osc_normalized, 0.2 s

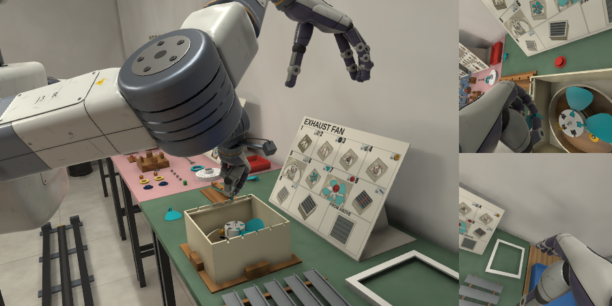R 622 -123 1260, 0 0 -100, 100 0 0, 96, tips 15 -12 123, 21 106 124, 4 106 125, -13 107 122, -28 104 102. L 488 162 944, -35 -1 -94, -55 -81 21, 0, tips 18 -35 107, 19 -55 108, 7 -45 63, -11 -43 56, -22 -42 51. Base. Camera 353 -762 1346, 14 95 -29, 98 -17 -8

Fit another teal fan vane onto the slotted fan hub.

[0.000, 0.000, 0.000, 0.000, 0.000, 0.000, -1.00, 0.000, 0.000, 0.000, 0.000, 0.000, 0.000, 0.000, 0.000, 0.000, 0.000, 0.000, 0.000, 0.000, 0.000, 0.000, -0.074, -0.103, -0.142, -0.012, 0.064, 0.036, 0.99, 0.000, 0.000, 0.000, 0.000, 0.000, 0.000, 0.000, 0.000, 0.000, 0.000, 0.000, 0.000, 0.000, 0.000, 0.000, 0.000, 0.000, 0.000]
